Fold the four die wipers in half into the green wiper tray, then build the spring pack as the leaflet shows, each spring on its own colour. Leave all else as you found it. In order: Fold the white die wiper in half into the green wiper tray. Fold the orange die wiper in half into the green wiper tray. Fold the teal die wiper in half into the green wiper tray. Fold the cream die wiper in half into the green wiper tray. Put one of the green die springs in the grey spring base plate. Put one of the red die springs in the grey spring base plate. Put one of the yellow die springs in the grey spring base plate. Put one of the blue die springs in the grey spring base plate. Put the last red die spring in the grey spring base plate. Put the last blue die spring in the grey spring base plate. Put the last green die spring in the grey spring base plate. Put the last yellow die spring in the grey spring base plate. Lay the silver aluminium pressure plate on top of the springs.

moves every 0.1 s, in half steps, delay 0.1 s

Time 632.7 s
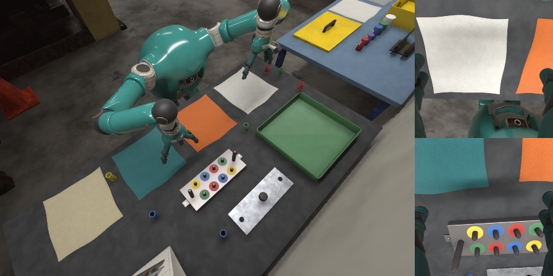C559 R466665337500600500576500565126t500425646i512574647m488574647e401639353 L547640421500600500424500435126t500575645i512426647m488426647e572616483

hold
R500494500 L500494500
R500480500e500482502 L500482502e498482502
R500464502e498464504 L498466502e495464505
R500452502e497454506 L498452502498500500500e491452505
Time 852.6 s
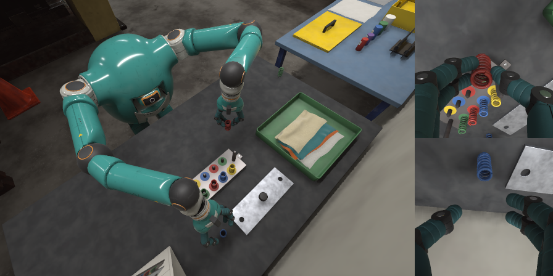C559 R504666265537589474557500582050t500466645i512533646m488533646e414624309 L512654355500600501598500478015t500516646i512486646m488481647e534609425

R502520500 L458504409498512500500
R500524500 L460508411498512500500
R500524500 L461510419500512500500
R500520502 L466516432498510498500
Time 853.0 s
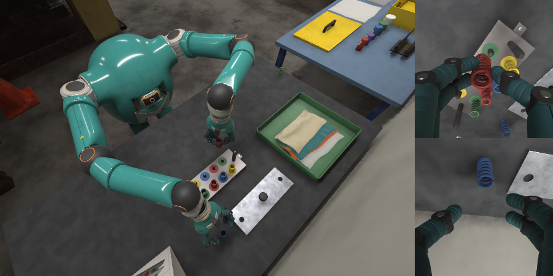C559 R504672265537589474557500582050t500466645i512533646m488533646e414627308 L502656334500600501595500468015t500516646i512486646m488481647e524610406

R500512502 L474524447498506498500
R500506500 L484530464
L490534479
L495528489
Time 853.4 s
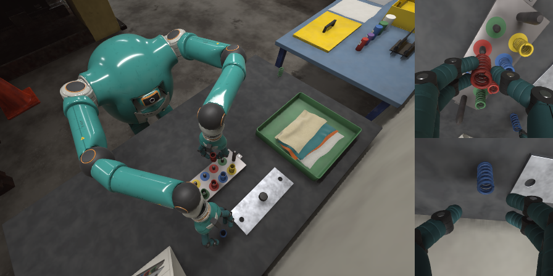C559 R504673265537589474557500582050t500466645i512533646m488533646e413628308 L499663327501600501594500467015t500516646i512486646m488481647e518613398

L498520496
L498520500
L500526502
L500530502
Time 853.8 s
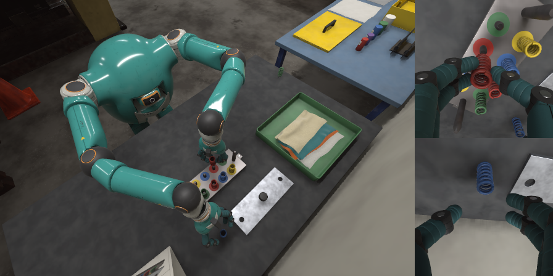C559 R504673265537589474557500582050t500466645i512533646m488533646e413628308 L498667326501600500594499467015t500516646i512486646m488481647e519616398

L500530500
L500524500t500492497i500505499m500509497
L500516502
hold
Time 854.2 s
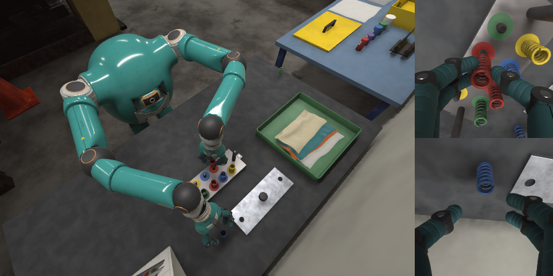C559 R504673265537589474557500582050t500466645i512533646m488533646e413628308 L498673327501600500594499467015t500516646i512486647m488481647e520618398

Lt500495498i500503499m500507498
hold
hold
R500508502 L502502500t500494498
R502516502 L502504500
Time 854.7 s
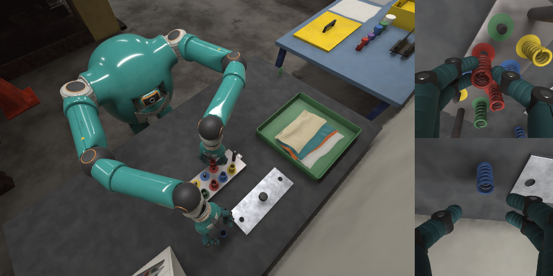C559 R504674265537589474557500582050t500466645i512533646m488533646e413628308 L499673327501600500594499467015t500516646i512486647m488482647e520619398

R502524502 L502508498
R502528500 L500510498
R500532500 L500514500
R498532500e496510498 L500516500
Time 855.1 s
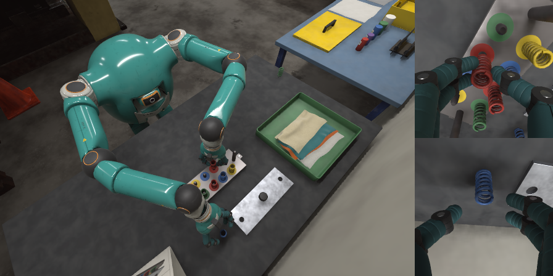C559 R504681266537589474557500582050t500466645i512533646m488533646e413631308 L499676327501600500594499467015t500516646i512486647m488482647e520620398

R498528500 L500518500
R500520498 L500518500
R500518500 L500516500
R500512500 L500510500
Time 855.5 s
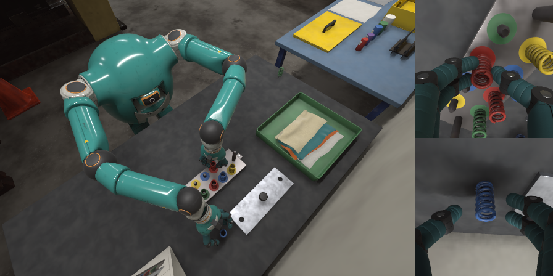C559 R504685265537589474557500582050t500466645i512533646m488533646e413633308 L499679326501600500594499467015t500516646i512486647m488482647e520622398

R500508500
L500502500
hold
hold
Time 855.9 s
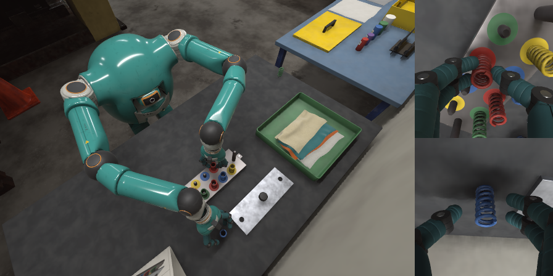C559 R504686265537589474557500582050t500466645i512533646m488533646e413634308 L499680326501600500594499467015t500516646i512486647m488482647e520622398

Rt500504500i500496500m500496500 Lt500496499m500505498
Rt500505500i500495500 Lt500499500i500501500m500502500
Rm500495500 Lt500501500i500499500m500499500
Rt500505500i500495500m500495500 Lt500502500i500497500m500498500
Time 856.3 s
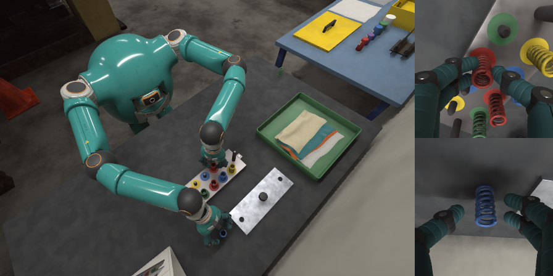C559 R504686265537589474557500582042t500470645i512529646m488529646e413634308 L499680326501600500594499467018t500518646i512486647m488481647e520622398

Rt500505500i500495500m500495500 Lt500503500i500496500m500496500
Rt500505500i500495500m500496500 Lt500504500i500495500m500495500
Rt500505500i500495500m500496500 Lt500507500i500491500m500494500
Rt500505500i500495500m500496500 Lt500506499i500493500m500497499
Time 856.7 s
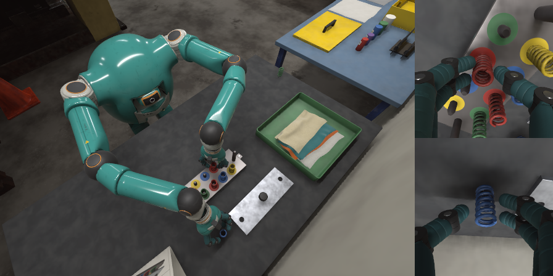C559 R504686265537589474557500582030t500476645i512523646m488524646e413634308 L499680326501600500594499467029t500523646i512479647m488475647e520622398

Rt500505500i500495500m500496500
Rt500505500i500495500m500496500
Rt500505500i500495500m500496500
Rt500505500i500495500m500496500
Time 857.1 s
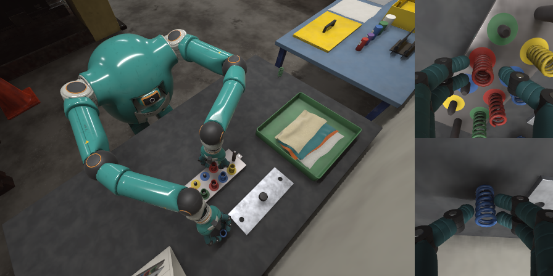C559 R504686265537589474557500582019t500482645i512517646m488520646e413634308 L499680326501600500594499467033t500526645i512476647m488475646e520622398

Rt500505500i500495500m500496500
Rt500499500i500495500m500501500 Lm500501500
Rt500502499i500499499m500499499
R500500500t500505498i500497499m500496499
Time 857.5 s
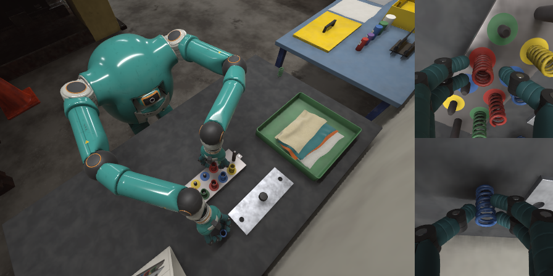C559 R504686265537589474557500582018t500482646i512515647m488520646e413634308 L499680326501600500594499467033t500526645i512476647m488476646e520622398

Rt500509497i500496498m500494498
Rt500507498i500497499m500496499
Ri500496499m500496499
Rm500495499 L500498500
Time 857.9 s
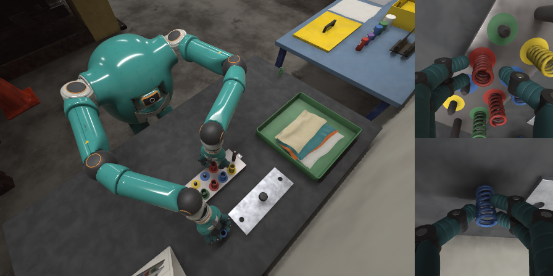C559 R504686265537589474557500582016t500484645i512515647m488519646e413634308 L499680326501600500594499467033t500526645i512476647m488476646e520622398

L500484500
L502468500
L502444500
Ri500495498 L502426504
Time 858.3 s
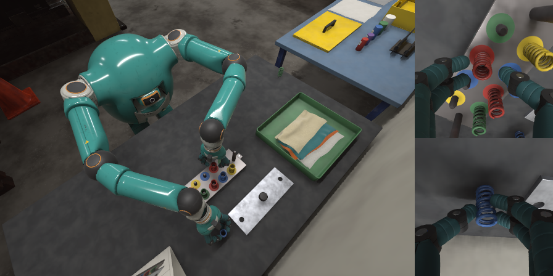C559 R504686265537589474557500582016t500484645i512515647m488519647e413634308 L499673327501600500594499467033t500526645i512476647m488476646e520619398

L505424511
Rm500494498 L512434518e504458517
R500500500t500507497 L526454535500496502500
L538476555500494500500
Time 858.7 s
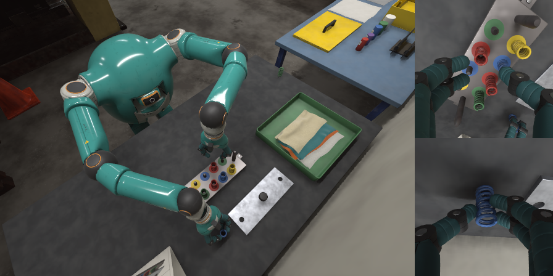C559 R504686265537589474557500582015t500484645i512515646m488519646e413633308 L503658333500600500595500468033t500526645i512476647m488476646e522610403

L550486574500492500500
L555488585500492500500
Rm500494498 L558490587502494500500
L558492587502494500500
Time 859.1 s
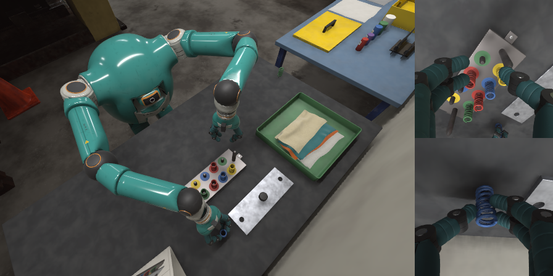C559 R504686265537589474557500582015t500484645i512515646m488519646e413634308 L514656349501600500596499473033t500526645i512476647m488476646e532609420

L555494581502492500500
L554496575502492502500
L552496571500492502500
L550498568500492500500t500504500i500495500m500495500
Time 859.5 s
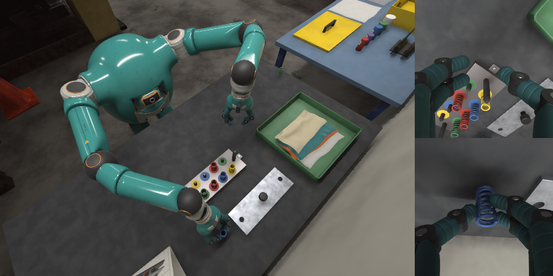C559 R504686265537589474557500582015t500484645i512515646m488519646e413634308 L527655367500600499598500479033t500526645i512476647m488476646e538610439

L550500570502492500500t500508500i500491500m500491500
L552500573502492500500
L554502573500492500500
R500498500 L556502573500492500500
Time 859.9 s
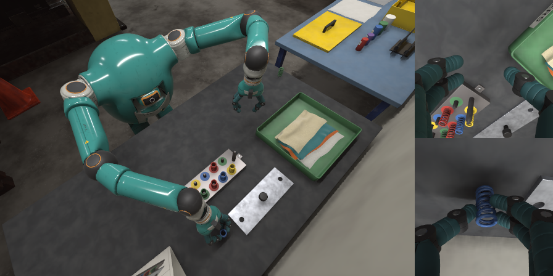C559 R504686265537589474557500582015t500484645i512515646m488519646e413633308 L537655381500600500599500485049t500533645i512468647m488468646e540610455

R500486500 L556500575502492500500e492492572
R500470500 L555498577502490500500
R500450500 L553498577500490498500
R502434502 L553500579500492498500
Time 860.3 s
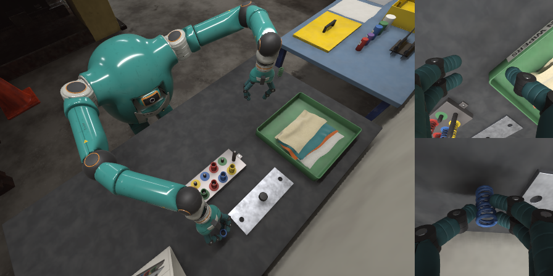C559 R504678265537589474557500582015t500484645i512515646m488519646e413631308 L550655400500600500600500492050t500534645i512467647m488467646e538609471

R499420508 L551498578500492500500
R494414513500498500500 L551498576500492500500
R490430521500492500500e483460494 L552498574500492500500
R486450531500484500500 L552498573502492500500
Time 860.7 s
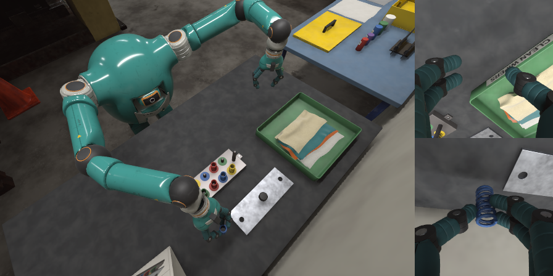C559 R503663268538589475555500584015t500484645i512515646m488519646e411622307 L560654415500600499600500498050t500534645i512467647m488467646e533609484

R482464548500476500500 L550498574502492500500
R480474564502472500500 L549498578500492498500
R478484572502470500500 L549498580500492498500
R477490576500468500500 L553500583500492500500
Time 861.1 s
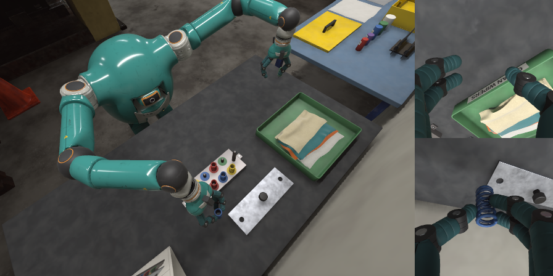C559 R498656283543589484534500594015t500484645i512515646m488519646e402620303 L573654435500600500600500504050t500534645i512467647m488467646e529608493

R477496576500468500500 L553502583500492500500
R479498576502470500500e467496490 L553502585502492500500
R479502574502470502500 L551502582502492498500
R480502572502468500500 L547504578500492498500
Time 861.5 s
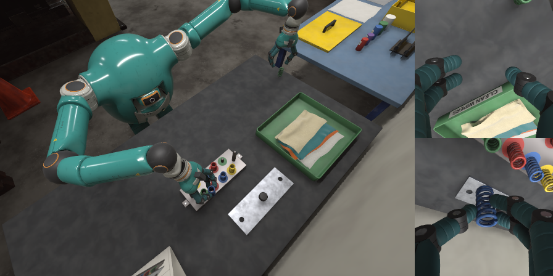C559 R494656298545589493515501599015t500484645i512515646m488519646e395620301 L583654451500600500600500510050t500534645i512467647m488467646e525608497

R480506570502468500500 L544506576500492500500
R482506564500470500500 L540508571500492500500
R484516554500476502500 L534516556500492498500
R485524543502482500500 L527524543502494498500
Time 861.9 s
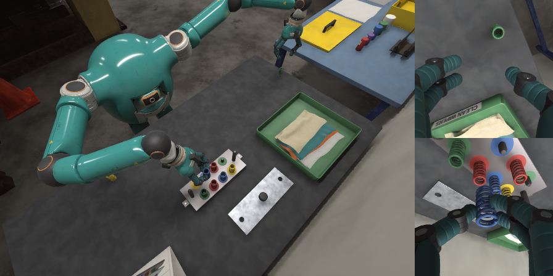C559 R490658313545589503493501600015t500484645i512515646m488519646e391622300 L592657466500600499599500516050t500534645i512467647m488467646e525608499

R488530531502490500500 L521530529502496498500
R494532519500494500500 L514534518
R499524510 L505528509500498500500
R500518504m500493498 L502520502
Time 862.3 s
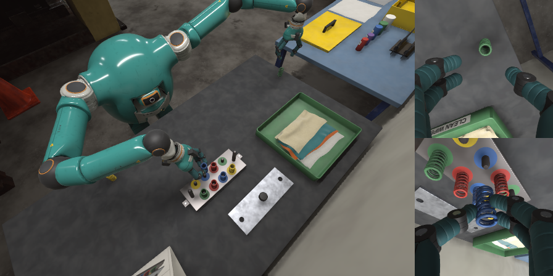C559 R488664317545589505487500599015t500484645i512515646m488519646e390625299 L595663471500600500598500518050t500534645i512467647m488467646e525608498

R500520502502500500500 L500520500
R500526502 L500526498
R498528500 L500528498
R498526498e498502500 L500526500
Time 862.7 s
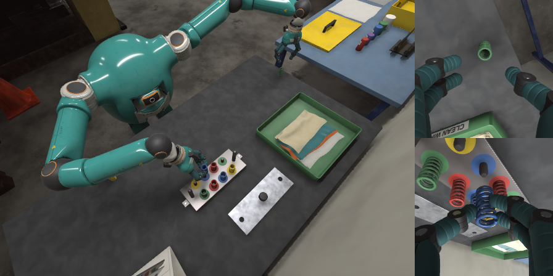C559 R488669318545589506487500599015t500484645i512515646m488519646e389628299 L595668470500600500598500518050t500534645i512467647m488467646e525608498

R498522498e500502500 L500522500
R500514500 L500516500
hold
R500502500 L500502500
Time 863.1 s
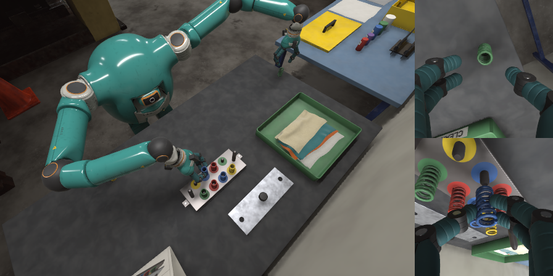C559 R488673318545589506487500599015t500484645i512515646m488519646e389629298 L595672471500600500598500518050t500534645i512467647m488467646e525609498

hold
R500500500
hold
R498502500 L504508502
R498504502 L506518503
R498508502 L506526501
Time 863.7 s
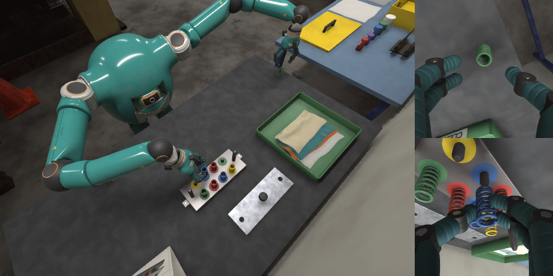C559 R488673318545589506487500599015t500484645i512515646m488519646e389629298 L595674471500600500598500518050t500534645i512467647m488467646e526609498

R500510500 L504532498
R498514498 L502534500
R498516500 L500532500
R498520500 L500528498
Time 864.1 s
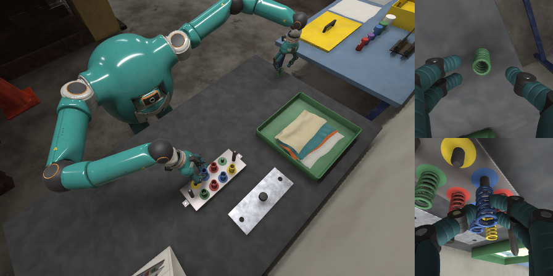C559 R487676318545589506487500599015t500484645i512515646m488519646e388631298 L596681471500600500598500518050t500534645i512467647m488467646e527610497

R500520500 L500524500
R500516500 L498518500
R500510502 L498512500
R500506502 L500506500
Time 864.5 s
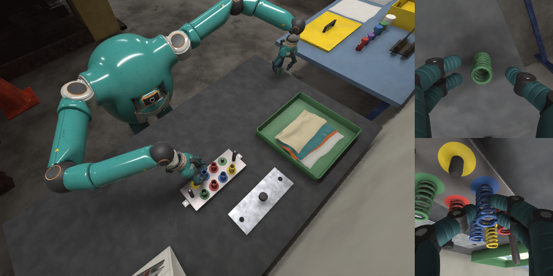C559 R487680318545589506487500599015t500484645i512515646m488519646e388632298 L596685471500600500598500518050t500534645i512467647m488467646e527611496

R502502500 L500502500
hold
hold
Rt500505499i500497499m500494498 Lt500496500i500505500m500504500
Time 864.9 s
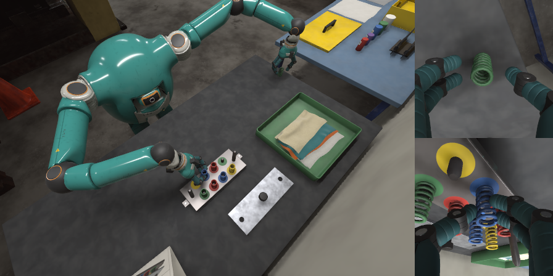C559 R488680318545589506487500599015t500484645i512514646m488519646e388633298 L596686471500600500598500518050t500534645i512467647m488467646e527611496

Rt500502500i500499500m500498500 Lt500495500
Rt500499500i500501500m500501500 Li500505500m500505500
Rt500498499i500502500m500502500 Lt500495500i500506500m500505500
Rt500497500i500504500m500504500 Lt500495500i500506500m500505500
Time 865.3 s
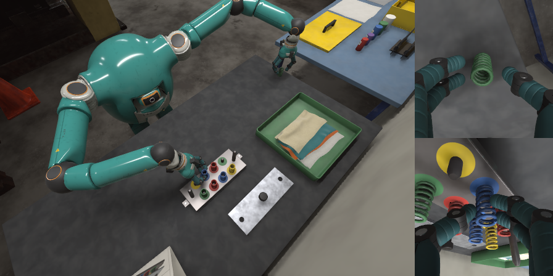C559 R488680318545589506487500599018t500482645i512516646m488520647e388633298 L596685471500600500598500518040t500529645i512472647m488472646e527611496

Rt500496500i500505500m500504500 Lt500495500i500506500m500504500
Rt500493500i500507500m500505500 Lt500495500i500506500m500504500
Ri500506500m500502500 Lt500496500i500506500m500504500
Lt500496500i500506500m500504500
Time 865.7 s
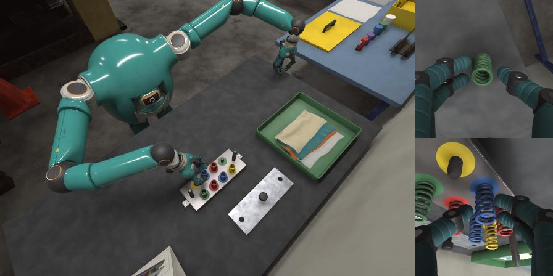C559 R488680318545589506487500599030t500476645i512522646m488525647e388633298 L596685471500600500598500518028t500523645i512479647m488477646e527611496

Lt500496500i500506500m500504500
Ri500501500 Lt500496500i500506499m500504500
Lt500496500i500506499m500504500
Lt500501500i500501499m500504500
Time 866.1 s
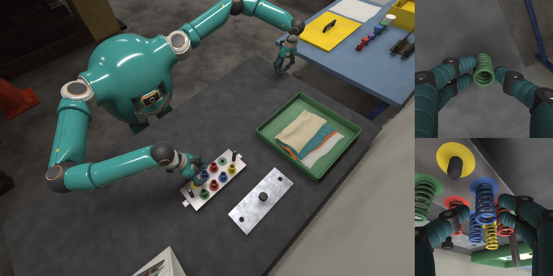C559 R488680318545589506487500599032t500475645i512524646m488525647e388633298 L596685471500600500598500518020t500519646i512484647m488481646e527611496

Lt500501500m500504500
Lm500504501
Lm500504500
Lm500505500
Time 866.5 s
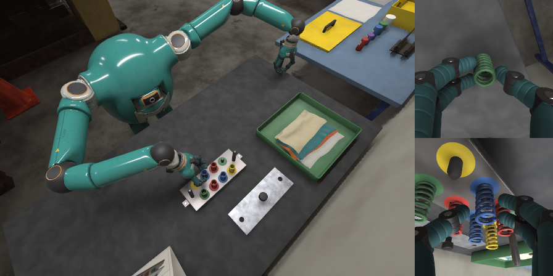C559 R488680318545589506487500599032t500475645i512524646m488525647e388633298 L596685471500600500598500518019t500521646i512484646m488486647e527611496

R500498500 L500498500i500499500m500506500
R500486500 L500484502t500496499i500502500m500502499
R500468500 L498466502t500494498i500503499m500502498
R496448500 L496446498t500495498i500503499m500499499
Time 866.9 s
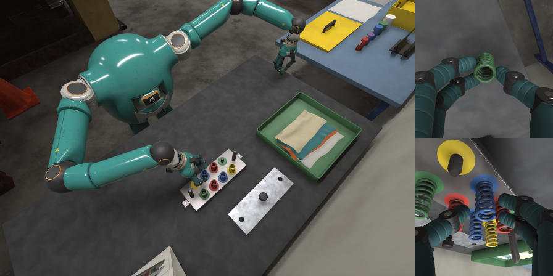C559 R488677318545589506487500599032t500475645i512524646m488525647e388631298 L596682471500600500598500518017t500520645i512484647m488488646e527610497

R494434499 L493430491i500504499m500501500
R488430501498500502500 L488420482t500496499m500502500
R477438503498498504500 L481424474500502500500t500496499i500505498m500503499
R461454504497496508500e482466500 L474444465500512500500t500495499i500506498
